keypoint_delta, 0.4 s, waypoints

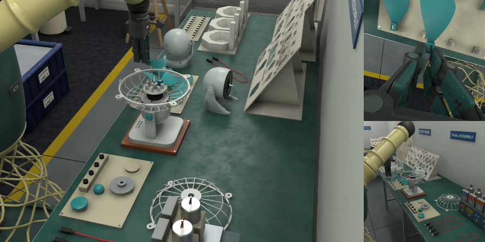R -149 732 1454, 0 100 0, -27 0 -96, 10. Base. Camera 844, 0 57 82, 100 1 0

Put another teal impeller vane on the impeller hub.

R511390422497499495501499503 B500500500
